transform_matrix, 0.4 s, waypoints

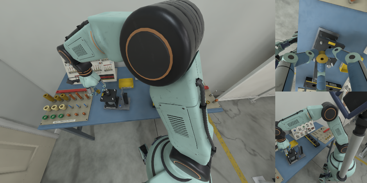R 428 268 1076, 0 0 -100, 81 -59 0, 19, tips 0 -15 146, 15 9 146, -17 10 147. Base. Head -24 54. Camera 39 181 1520, 53 -24 -81, -41 -91 0
matrix: 0.593 0.805 -0.002 0.428 0.805 -0.593 0.000 0.268 -0.001 -0.002 -1.000 1.076; gripper: 0.019; thumb: 0.000 -0.015 0.146; index: 0.015 0.009 0.146; middle: -0.017 0.010 0.147
base: 0.000 0.000 0.000
head: -0.419 0.948

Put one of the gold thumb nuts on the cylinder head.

matrix: 0.591 0.806 -0.001 0.428 0.806 -0.591 0.004 0.268 0.003 -0.003 -1.000 1.044; gripper: 0.004; thumb: -0.001 -0.006 0.142; index: 0.000 0.004 0.138; middle: 0.001 0.001 0.137
